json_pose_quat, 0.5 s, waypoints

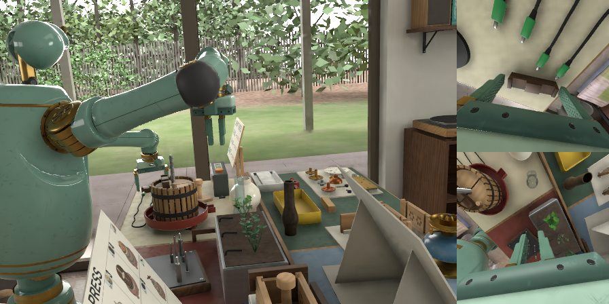R 419 -328 1109, 0 0 -100, 50 -86 0, 22. L 609 279 824, 7 12 -99, -89 45 0, 110. Base. Camera -366 -1143 1332, 70 68 -22, 69 -72 -7
{"right": {"position": [0.419, -0.328, 1.109], "rotation": [0.002, -0.965, -0.261, 0.000], "gripper": 0.022}, "left": {"position": [0.609, 0.279, 0.824], "rotation": [0.061, -0.522, 0.850, 0.035], "gripper": 0.110}, "base": [0.000, 0.000, 0.000]}

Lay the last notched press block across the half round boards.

{"left": {"position": [0.610, 0.278, 0.825], "rotation": [0.060, -0.522, 0.850, 0.036], "gripper": 0.083}}
